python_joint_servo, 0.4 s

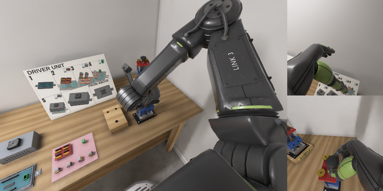R joints 122 28 -130 131 -106 101 27, 428 -234 203, 62 -10 -78, -14 -99 1, 20, tips 16 24 124, 15 71 125, 6 45 63, -10 43 56, -22 42 51. L joints 104 56 -33 126 66 -94 106, 397 194 608, 65 -64 -41, -76 -54 -37, 96, tips 15 12 123, 21 -106 124, 4 -106 125, -13 -107 122, -28 -104 102. Torso joints 471. Base. Head -29 45. Camera 92 -37 582, 62 -34 -71, -48 -88 0
right.servo_j([2.128, 0.486, -2.266, 2.285, -1.851, 1.770, 0.477])
right.gripper.move(0.020)
right.move_thumb(0.016, 0.024, 0.124)
right.move_index(0.015, 0.071, 0.125)
right.move_middle(0.006, 0.045, 0.063)
right.move_ring(-0.010, 0.043, 0.056)
right.move_little(-0.022, 0.042, 0.051)
left.servo_j([1.819, 0.975, -0.582, 2.204, 1.153, -1.632, 1.843])
left.gripper.move(0.096)
left.move_thumb(0.015, 0.012, 0.123)
left.move_index(0.021, -0.106, 0.124)
left.move_middle(0.004, -0.106, 0.125)
left.move_ring(-0.013, -0.107, 0.122)
left.move_little(-0.028, -0.104, 0.102)
torso.move(0.471)
base.move(0.000, 0.000, 0.000)
head.move(-0.500, 0.787)

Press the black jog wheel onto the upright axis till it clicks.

right.servo_j([2.128, 0.489, -2.267, 2.283, -1.847, 1.764, 0.468])
right.gripper.move(0.004)
right.move_thumb(0.017, 0.059, 0.111)
right.move_index(0.021, 0.036, 0.111)
right.move_little(-0.021, 0.041, 0.051)
left.servo_j([1.818, 0.974, -0.584, 2.202, 1.152, -1.631, 1.842])
